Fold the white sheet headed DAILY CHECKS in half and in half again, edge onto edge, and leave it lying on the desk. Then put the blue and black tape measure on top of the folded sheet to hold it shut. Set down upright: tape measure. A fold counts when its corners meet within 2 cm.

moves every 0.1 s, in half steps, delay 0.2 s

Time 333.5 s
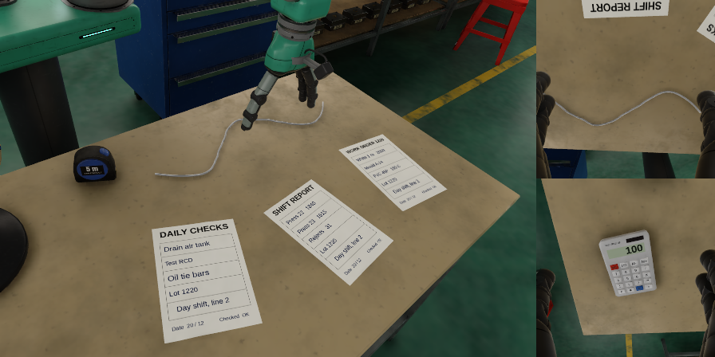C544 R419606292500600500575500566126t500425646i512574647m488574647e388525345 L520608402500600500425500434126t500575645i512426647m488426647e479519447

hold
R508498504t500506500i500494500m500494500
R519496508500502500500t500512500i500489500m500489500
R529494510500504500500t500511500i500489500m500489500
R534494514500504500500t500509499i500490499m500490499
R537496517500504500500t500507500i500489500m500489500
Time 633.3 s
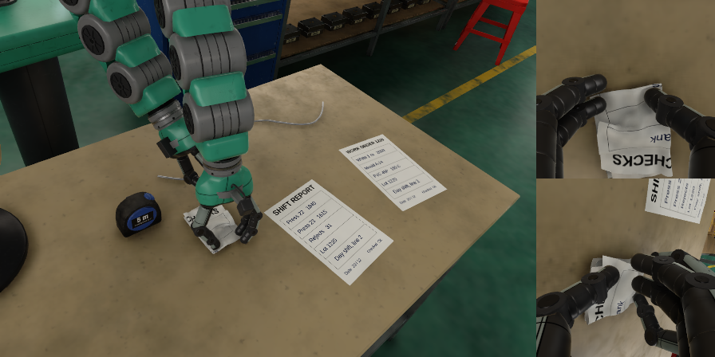C544 R495640378560572464561430462010t500486646i512513646m488513647e428534419 L503646357515597483412505453033t500525645i512475647m488475647e466552421

R509506493504500505500 L501514502
R511506491504500505500
R511506491
R511508491501498502500 L498514501
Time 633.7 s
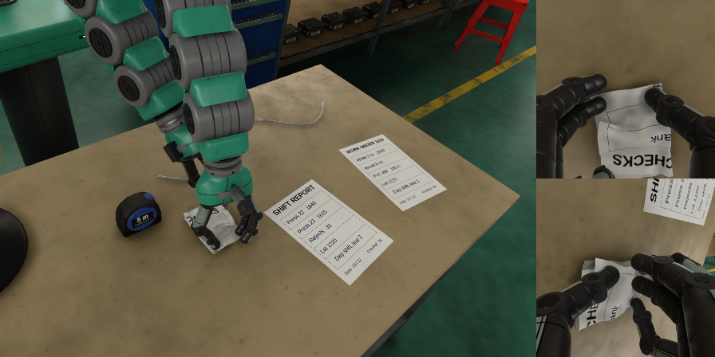C544 R497640376558574466564433462010t500486646i512513646m488513647e429535417 L503646357515597483412505453033t500526645i512475647m488475647e466552421

R509510493e506508485
R508512494e504510486
R503512498e504510492
R500512500e505508496
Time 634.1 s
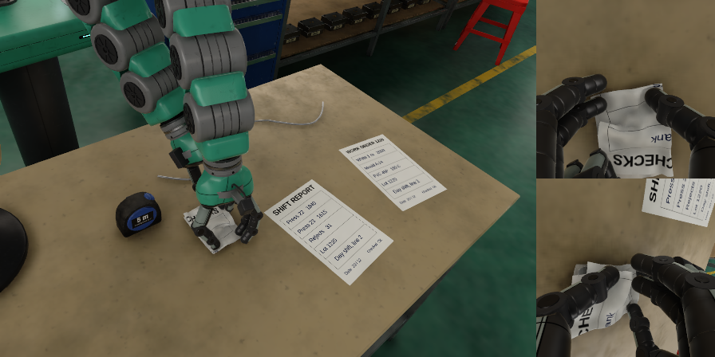C544 R500642374557575467565434461010t500486646i512513646m488513647e430536414 L503646357515597483412505453034t500526645i512475647m488475647e466552421

R500510503e504506499
R500508503e503504500 Lm500495501
Re503502500
Lt500503501
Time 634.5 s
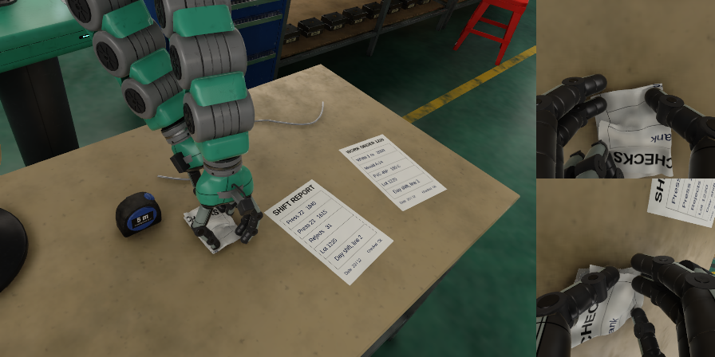C544 R500644374557575467565434461010t500486646i512513646m488513647e431538413 L503646357515597483412505453034t500526645i512475647m488475647e466552421

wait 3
R500502500
R500504500 Lm500496502
R500506500
R500506500
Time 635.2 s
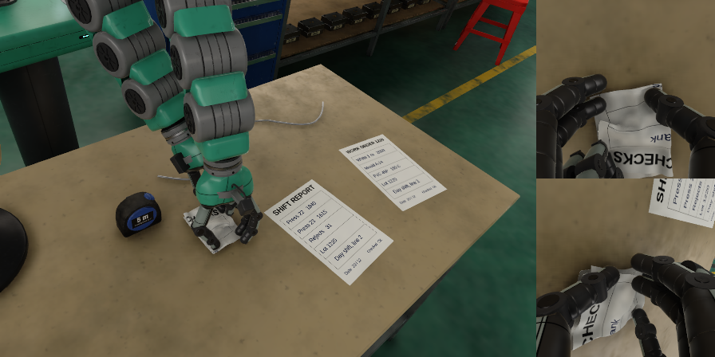C544 R500645374557575467565434462010t500486646i512513646m488513647e431539413 L503646357514597482412505453033t500526645i512475647m488475646e466552421

R500506500
hold
Rt500497501
Rt500496502
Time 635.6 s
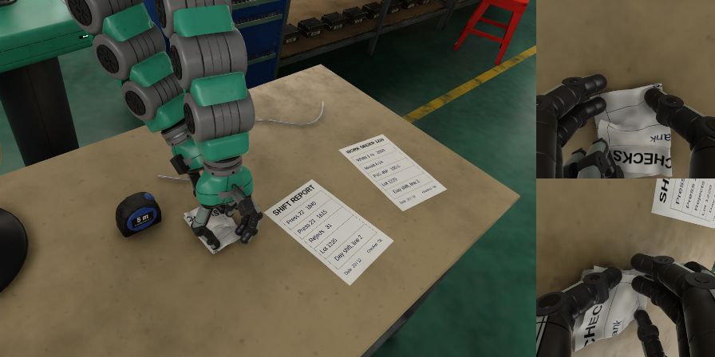C544 R500646374557575467565434462008t500488645i512513646m488513647e432539413 L503646357514597482412505453033t500526645i512475647m488475646e466552421

R502504499
Rt500495502
Rt500494502
hold
Rt500493502
Lm500496502
Rt500492503
hold
Rt500492503
R498506501501500502500t500492503
Rt500491503
R498506501
R497504502t500490503
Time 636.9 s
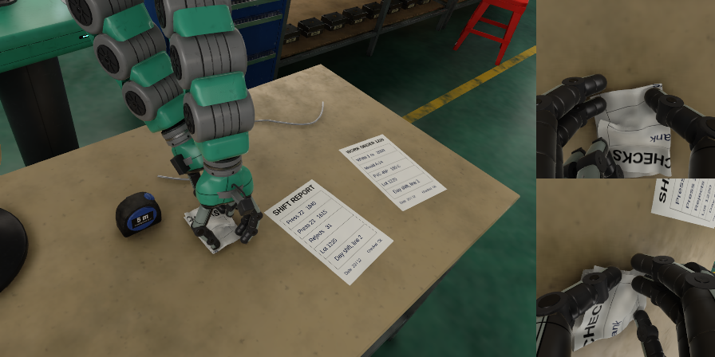C544 R500646374557575467565434462008t500488645i512513646m488513647e432539413 L503646357515597483412505453034t500526645i512475647m488475647e466552421

R495504504
Rt500490503
R497506502t500490503
R495506504 Lm500497502
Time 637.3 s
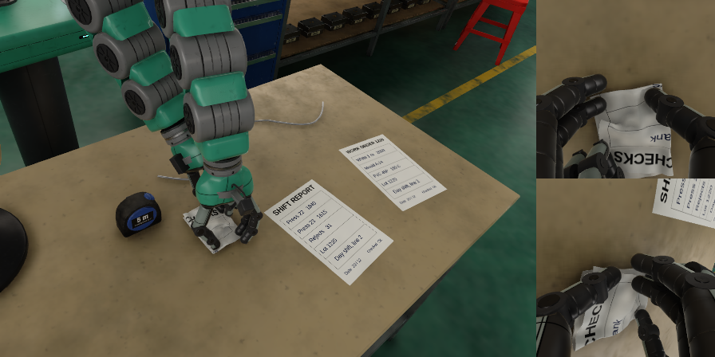C544 R500645374556576467565435461008t500487645i512513646m488513647e431539413 L503646357515597483412505453034t500526645i512475647m488475647e466552421

R494506505t500489504
hold
R495504504
Rt500488504
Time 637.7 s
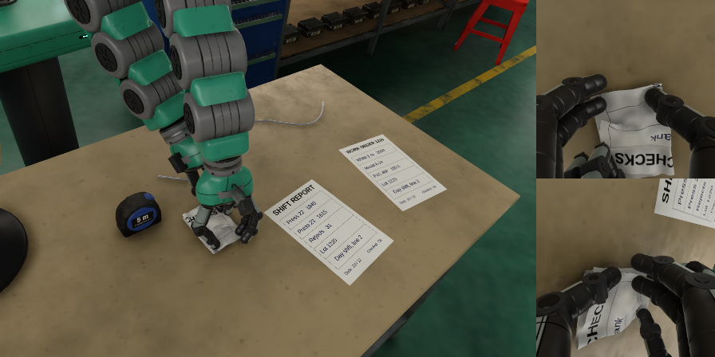C544 R499646375557576467565435462008t500487645i512513646m488513647e431539414 L503646357515597483412505453034t500526645i512475647m488475647e466552421

R497506505
Rt500488503
R497506502
R497504502t500487503
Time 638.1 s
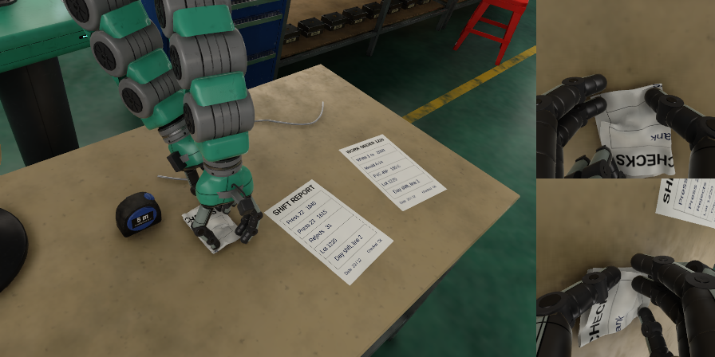C544 R499645375557576467565435462008t500487645i512513646m488513647e431538414 L503646357515597483412505453034t500526645i512475647m488475647e466552421

hold
Rt500487503
hold
Lm500496501
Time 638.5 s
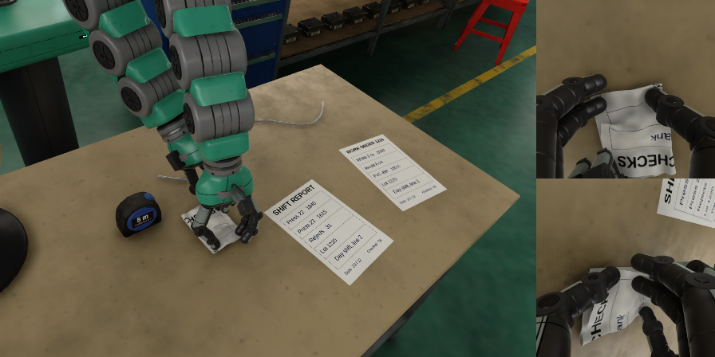C544 R498645376556576467565435462010t500486645i512513646m488513647e431538414 L503646357515597483412505453034t500526645i512475647m488475647e466552421

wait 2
R500500500
hold
R501498502t500490503 Lt500503501
R501496502
R500494497t500493502
R501496494t500496501
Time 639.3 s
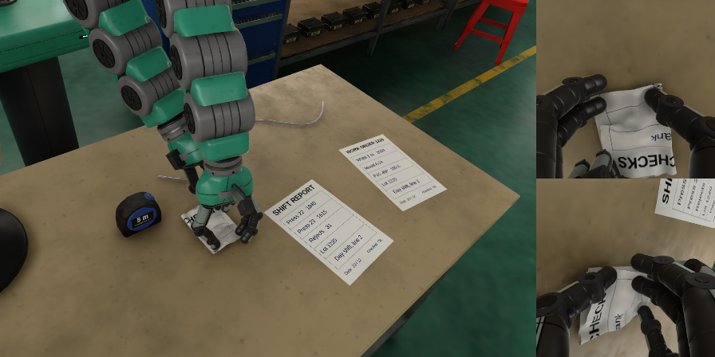C544 R498644376556576467565435462013t500483646i512513646m488513647e430537414 L503646357514597482412505453034t500526645i512475647m488475646e466552421

R501496492t500498501
R500496487t500501500 Lm500497502
R500496487t500502499
R501498489t500506498
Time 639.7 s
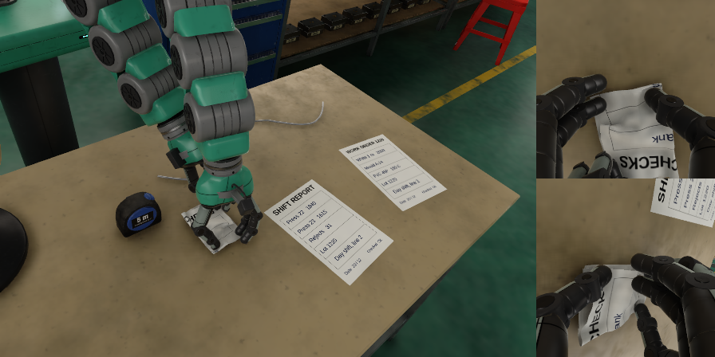C544 R498643375556576467565435461017t500478648i512513646m488513647e430536414 L503646357514597482412504453034t500526645i512475647m488475646e467552421

R500498490t500506498
R500498490t500505499
R499498493
R499500493
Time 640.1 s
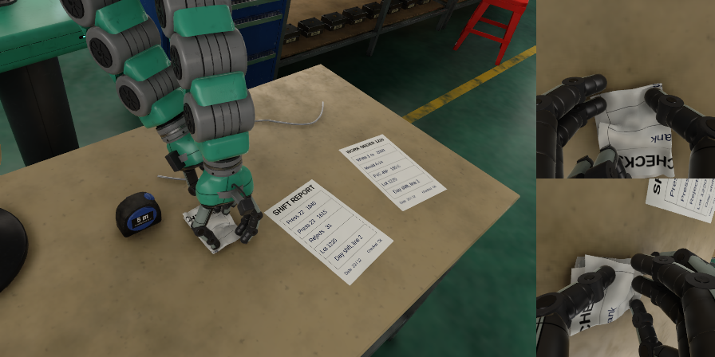C544 R498643372556576467565435461012t500483646i512513646m488513647e429536411 L503646357514597483412505453034t500526645i512475647m488475647e466552421

hold
hold
hold
R500504500
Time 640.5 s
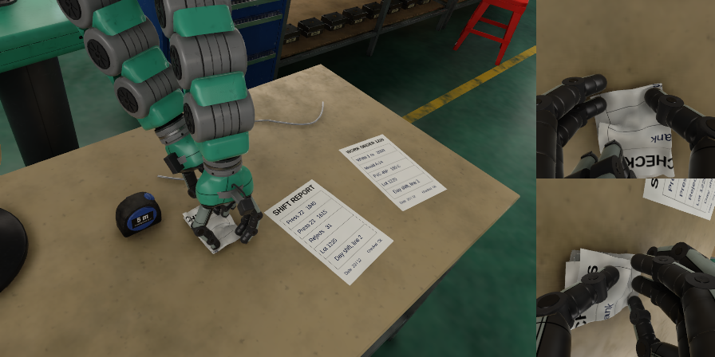C544 R498642371556576467565435461010t500486646i512513646m488513647e429536410 L503646357515597483412505453034t500526645i512475647m488475647e466552421

R501508502
R501512502
R501516502
R501518502
R501516502
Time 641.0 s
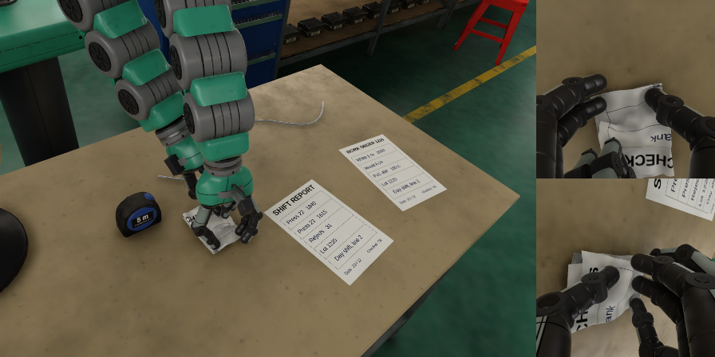C544 R498644371556576467565435461010t500486646i512513646m488513647e430537410 L503646357515597483412505453034t500526645i512475647m488475647e466552421

R501514502
R504510502t500495502
Rt500493503
Rt500491503
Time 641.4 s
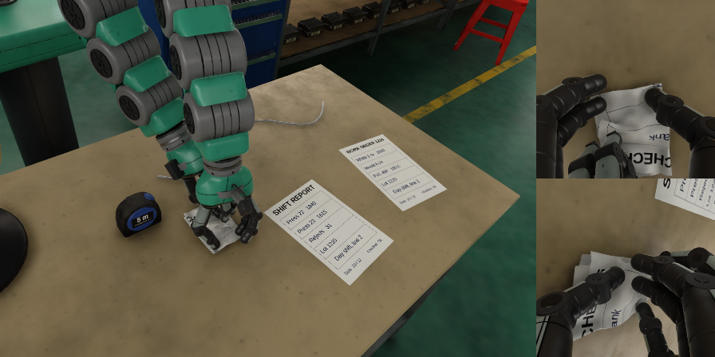C544 R498646371556576467565435461004t500491643i512513646m488513647e430539410 L503646357515597483412505453034t500526645i512475647m488475647e466552421

Rt500490504
Rt500489504
Rt500488505
R501508502t500487505
Rt500486505
R501508502t500485505 Lt500502501
Rt500484506
R503506500t500483506
Rt500482506
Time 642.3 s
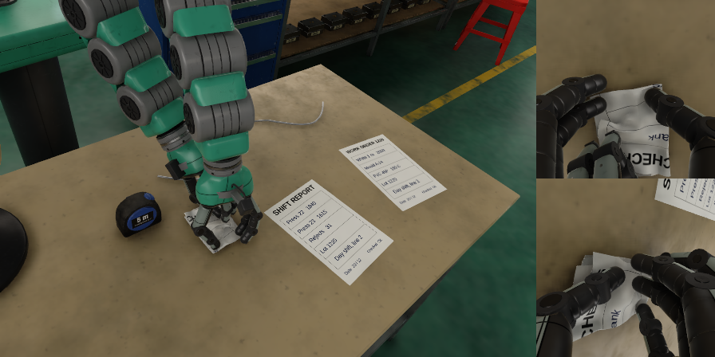C544 R499646371556576467565435461005t500491643i512513646m488513647e431539410 L503646357515597483412505453034t500526645i512475647m488475647e466552421

Rt500482505 Lm500497501
Rt500482505
Rt500482505
Rt500481505 Lt500503501
hold
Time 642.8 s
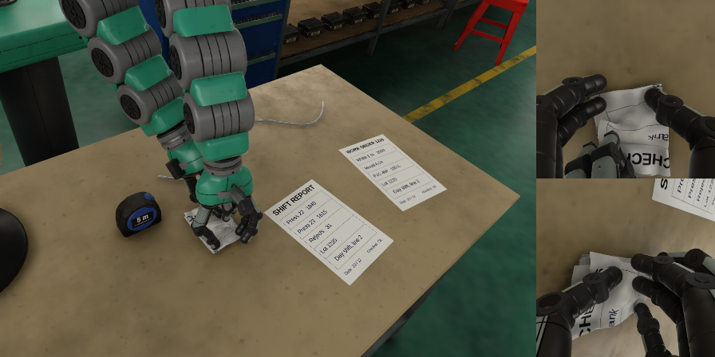C544 R499646371556576467565435461007t500488644i512513646m488513647e431539410 L503646357514597482412505453033t500526645i512475647m488475647e466552421

R500510503t500481505
R498510504t500481505
Rt500480505
R495510504
Lm500498501
R497510505
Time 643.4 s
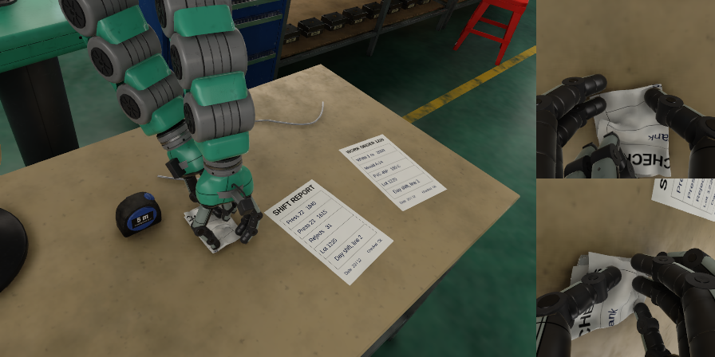C544 R499646371557576467565434461008t500487645i512513646m488513647e431539410 L503646357514597482412505453033t500526645i512475647m488475647e467552421

R497508505
R495510507
hold
R495508504t500481505
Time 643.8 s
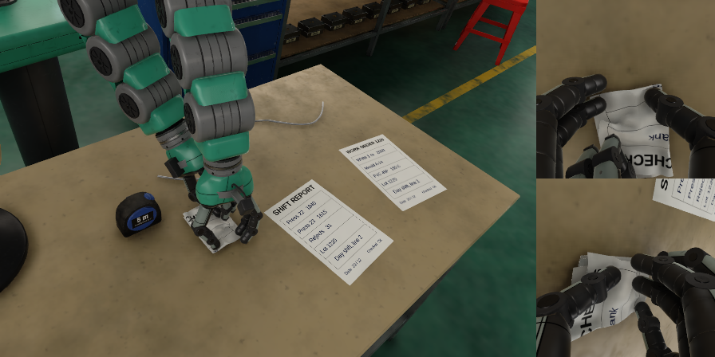C544 R498646372557575467565434462009t500487645i512513646m488513647e430539410 L503646357514597482412504453033t500526645i512475647m488475646e467552421

R495508504
R497510505
Lt500503501
hold
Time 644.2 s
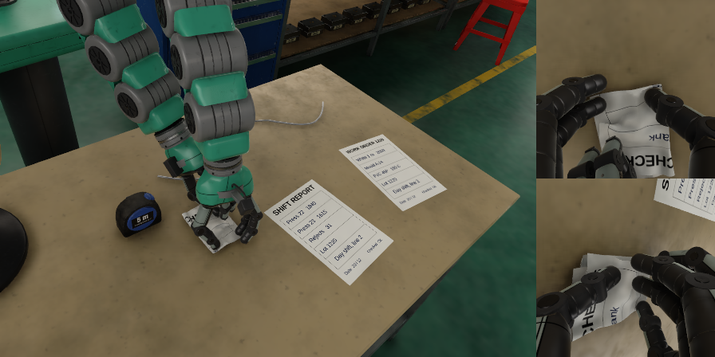C544 R498645372557575467565434462009t500487645i512513646m488513647e430539410 L503646357514597482412504453034t500526645i512475647m488475646e467552421

L500514500
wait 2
R498494501 Lm500499502
R497488502
R497484505500502500500t500484503
R490482510502504499500t500490502
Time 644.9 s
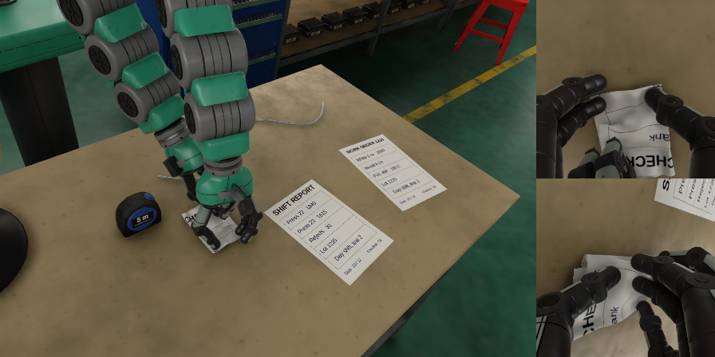C544 R498645372557576467565434462011t500485646i512513646m488513647e430538411 L503646357514597482412504453034t500526645i512475647m488475646e467552421

R483478514502504496500t500495501
R478478515502506496500t500502500 Lm500498501
R477480516503508495500t500511498
R478484517505508493500t500513497 Lm500498501
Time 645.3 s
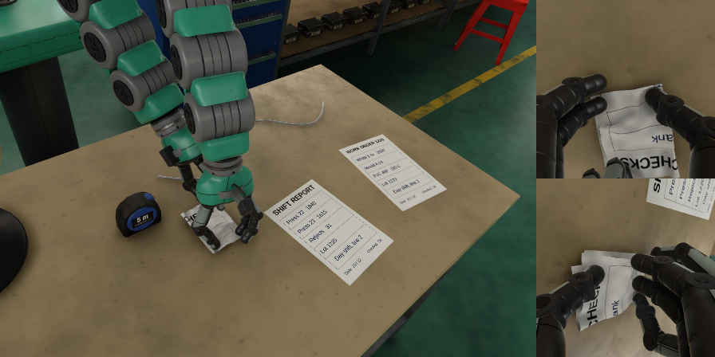C544 R495641374557575466563434460024t500471649i512513646m488513647e427534413 L503646357514597483412505453034t500526646i512475647m488475647e467552421

R480490516507510492500t500511497
R478494515507512492500
R476494514505514491500
R476494514507514489500
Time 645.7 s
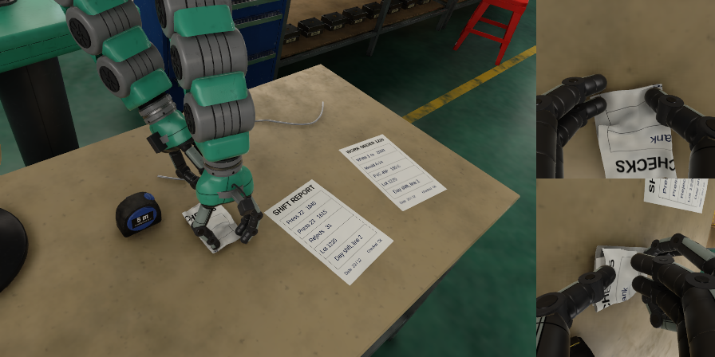C544 R491637378559573465557432454012t500484646i512513646m488513647e423530415 L503646357514597483412505453034t500526645i512475647m488475647e467552421

R478494515508514491500
R480494513510514490500
R480496516508514488500
R481498515508514491500
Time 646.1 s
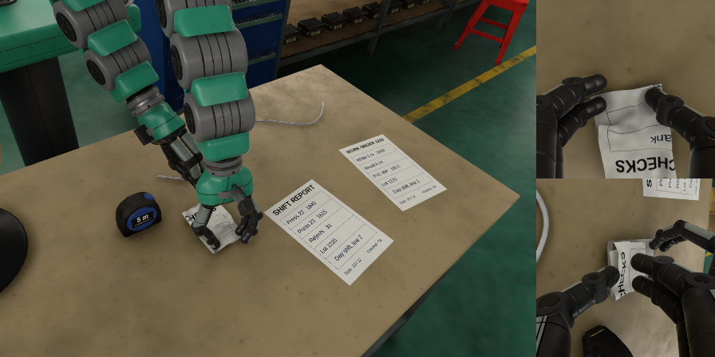C544 R486636381560571463548431446010t500486646i512513646m488513647e419529416 L503646357514597483412505453034t500526645i512475647m488475647e467552421

R489498506505510493500
hold
hold
hold
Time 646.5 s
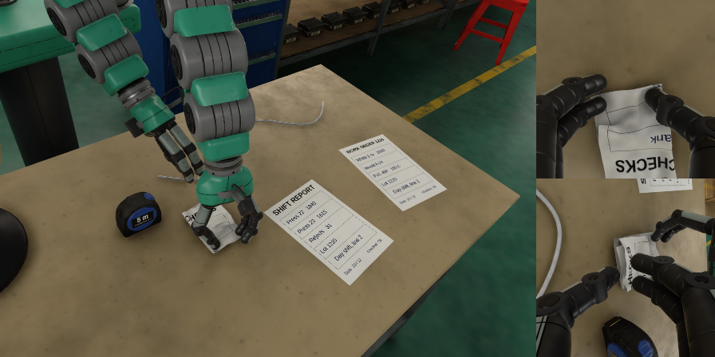C544 R482635383562568461536431437010t500486646i512513646m488513647e416528415 L503646357514597483412505453034t500526645i512475647m488475647e467552421

R492498503505508496500t500495500i500506500m500505500
R487496506508514491500t500489500i500511500m500511500 Lt500502501
R482496507510518490500t500484500i500516500m500516500
R481498505511518491500t500482500i500518501m500518500
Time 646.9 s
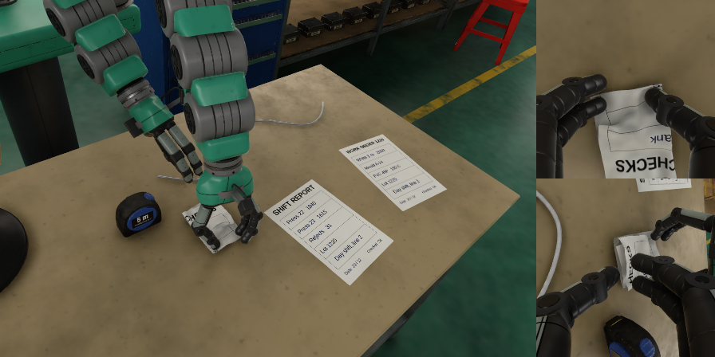C544 R481635384562568460534431436011t500485646i512514646m488514647e415528415 L503646357514597483412505453034t500526646i512475647m488475647e467552421

R480496503511518491500t500482500i500519501m500519500
R480496503510520490500t500482500i500519500m500519500
R481496502510520490500t500482500i500518500m500519500
R481494502510520490500t500485499i500515499m500515499
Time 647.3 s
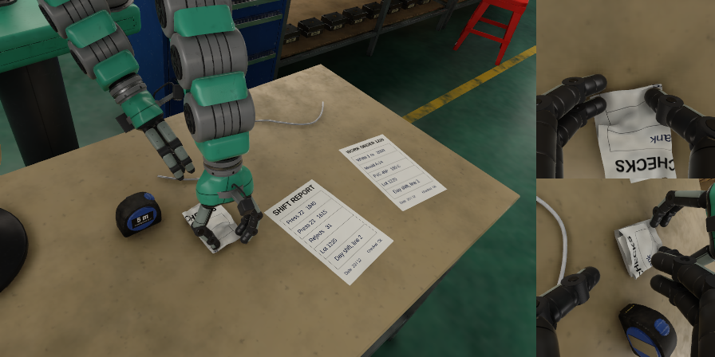C544 R477634385561567457520435427051t500465646i512534647m488533647e412528413 L503646357514597483412505453034t500526646i512475647m488475647e467552421

R481496502513520490500
R481498502513520490500t500495500
R482498499511520488500m500502500
R480498498510520490500
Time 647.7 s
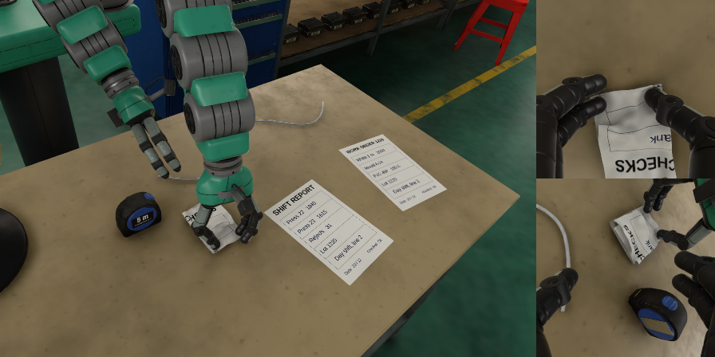C544 R473633385560566454506439421087t500447646i512551647m488551647e408529411 L503646357514597483412505453033t500526646i512475647m488475647e467552421

R480500498511518491500i500501500
R481498495511518491500
R482498494511520488500
R485500494511520488500
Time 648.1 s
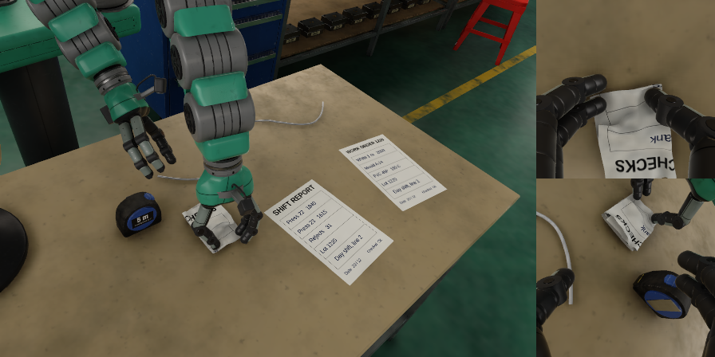C544 R468632385558565451488447416093t500444646i512554646m488554647e403530407 L503646357514597483412505453033t500526646i512475647m488475647e467552421

R488500492511520491500
R488500489511520491500
R490500490510518490500 Lm500499501
R491500492510518490500
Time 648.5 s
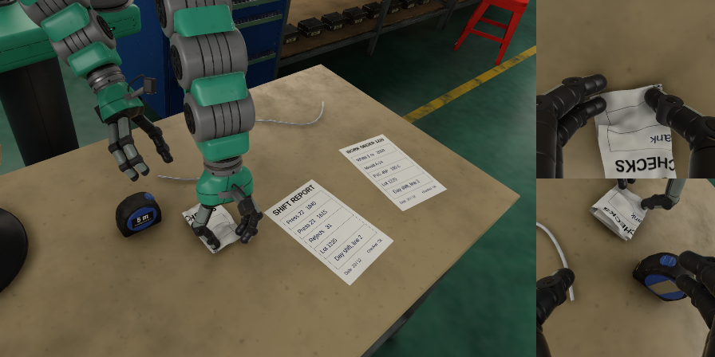C544 R465632384555565448471456415093t500444646i512554646m488554647e399532402 L503646357514597483412505453033t500526646i512475647m488475647e467552421

R490502490511518491500
R490504487513518490500
R490504487510518490500 Lt500503500
R490504487511516491500
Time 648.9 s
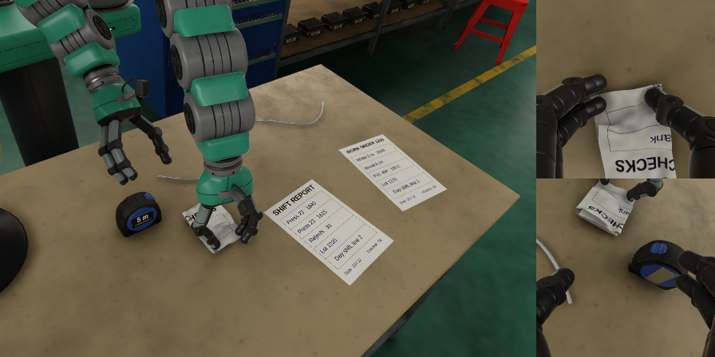C544 R463632382553566446457465417093t500444646i512554646m488554647e395535398 L503646357514597483412505453033t500526646i512475647m488475647e467552421

R491506489511516491500
R493506488511516491500 Lt500502501
R491506489509514493500
R491506489508514491500e493508491
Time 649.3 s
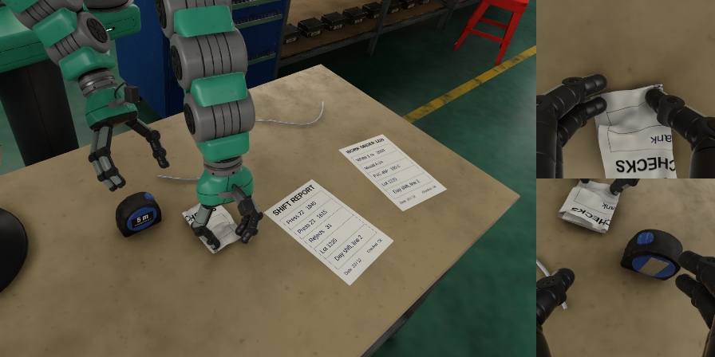C544 R461633379550566445446475420093t500444646i512554646m488554647e392539394 L503647357514597483412505453034t500526645i512475647m488475646e467552421

R493508488508514491500e500502497
R493510488508514494500e503500498
R494510489508512494500e502500496
R494508489508512494500e502500496
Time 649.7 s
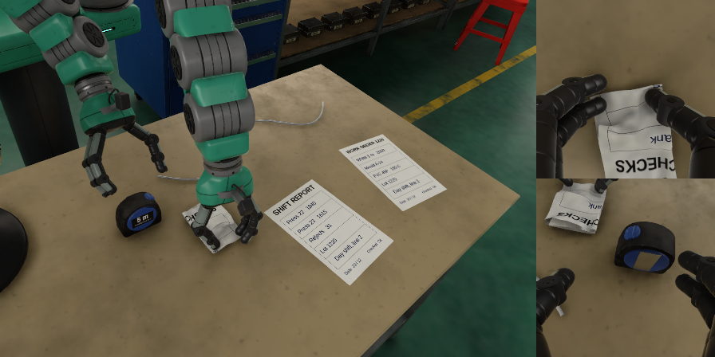C544 R459634377549567444435485426093t500444646i512554646m488554647e390541392 L503647357514597483412505453034t500526645i512475647m488475646e467552421

R494508489508512494500e502500496
R495508491506510495500e500500497
R495506491506510495500e498504494
R495506491506510495500
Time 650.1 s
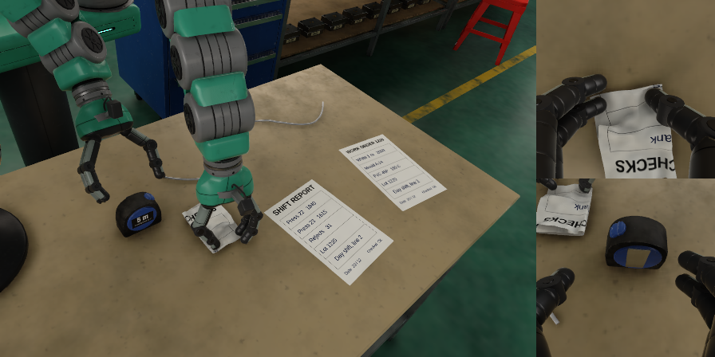C544 R457636374547568443428492431093t500444646i512554646m488554647e390541391 L503647357514597483412505453034t500526645i512475647m488475646e467552421

R495506491505508496500 Lt500502502m500499502
R495504494503506498500
R498502497503504498500
Lt500502501
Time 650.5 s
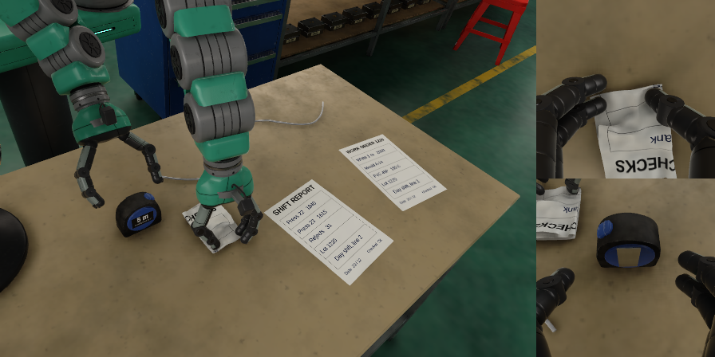C544 R456638372545569443423498436093t500444646i512554646m488554647e389542389 L503646357514597483412505453034t500526645i512475647m488475646e467552421

hold
hold
R503504498
R503506495 Lt500502500m500499501
R507508492
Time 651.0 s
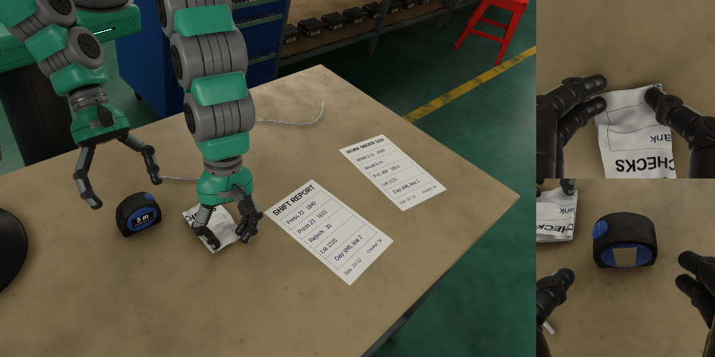C544 R456638372545569443422499437093t500444646i512554646m488554647e388543389 L503646357514597483412505453033t500526646i512475647m488475647e467552421

R507508489
R508508488500498500500
R510508490 Lm500498501
R511508488
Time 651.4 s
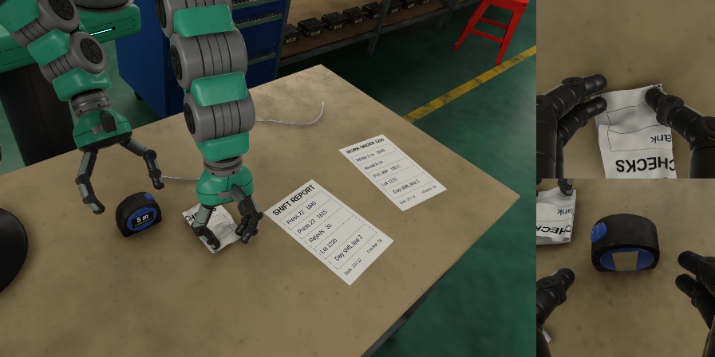C544 R457639370545569443422499437093t500444646i512554646m488554647e390544388 L503646357514597483412505453034t500526645i512475647m488475647e466552421

R511508488
R510506487
R510506487
R508506488
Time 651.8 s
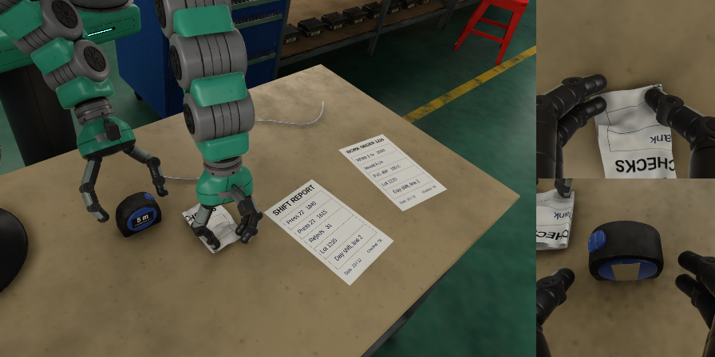C544 R459641368545569444422499437093t500444646i512554646m488554647e391545387 L503646357514597483412505453034t500526645i512475647m488475647e466552421

R508506488
R508504488
R507502492
R505502496
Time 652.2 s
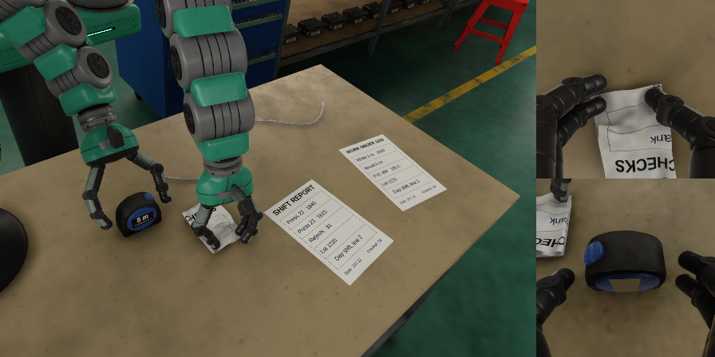C544 R461643365545569444422499437093t500444646i512554646m488554647e393546387 L503646357514597483412505453034t500526645i512475647m488475647e466552421

R502502499
Lm500499501
hold
Rt500503500i500497500m500497500
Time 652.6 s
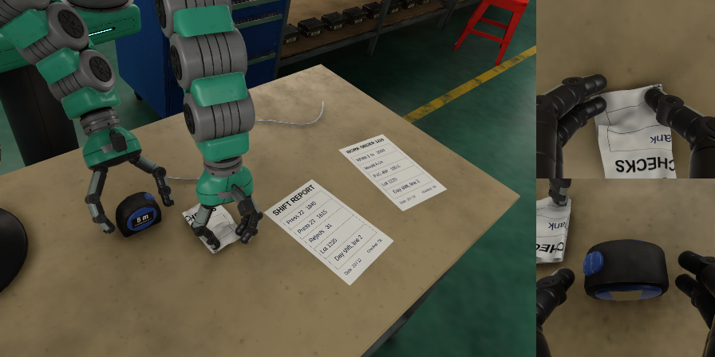C544 R462643364545569444422499437093t500444646i512554646m488554647e394546386 L503646357514597483412505453034t500526645i512475647m488475647e466552421

Rt500506500i500495500m500495500
Rt500505500i500495500m500495500
Ri500494500m500495500
Ri500495500m500495500
Rt500502500i500495500m500495500
Rt500503500i500495500m500495500
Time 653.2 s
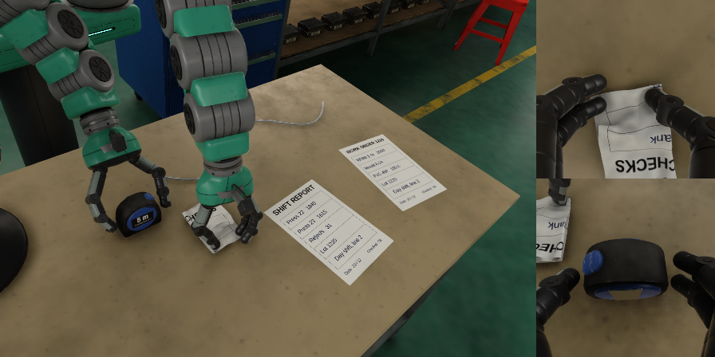C544 R462643364545569444423499437083t500449646i512549646m488549646e394546386 L503646357514597483412505453034t500526645i512475647m488475646e467552421

Rt500504500i500495500m500495500
Rt500504500i500495500m500495500
Rt500504500i500495500m500495500 Lt500501501
Rt500503500i500495500m500500501
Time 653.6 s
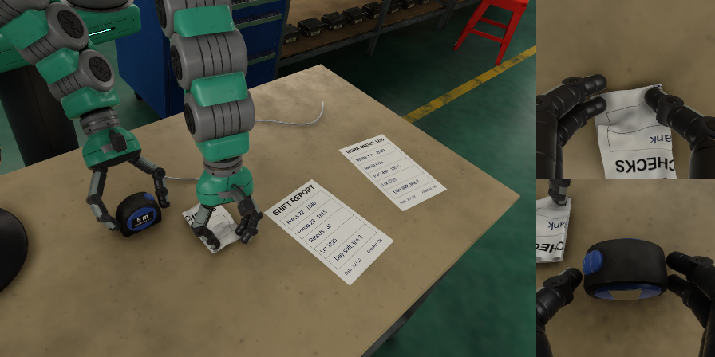C544 R462643364545569444423499437074t500452646i512543646m488544646e394546386 L503646357514597483412505453034t500526645i512475647m488475646e467552421

Rt500503500i500495500m500501500
Rt500505500i500496500m500495500
Rt500516498i500488499m500486498 Lt500502501
Rt500527495i500480497m500479497
Rt500530494i500477496m500477496
Rt500531493i500475495m500476495
hold
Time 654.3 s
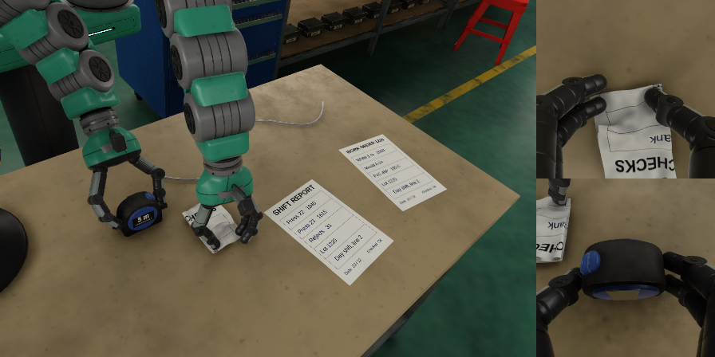C544 R462643364545569444422499437065t500457645i512538647m488540647e394546386 L503646357514597483412504453033t500526645i512475647m488475646e467552421

Rm500476495
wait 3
R500496500
R498492501
R498488501
R500488500
R502486499 Lm500500501
